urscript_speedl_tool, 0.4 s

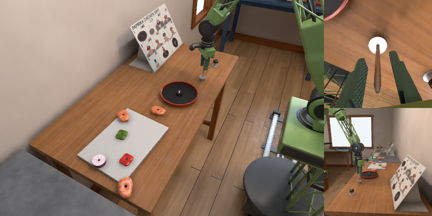R 233 727 1091, 0 100 0, -28 0 96, 36. Base. Camera 815, 0 69 72, 100 1 0

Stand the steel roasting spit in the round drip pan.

speedl(in_tool([0.000, 0.000, 0.003, 0.00, 0.00, 0.00]), a=5)
rq_move(254)
set_base([0.000, 0.000, 0.000])
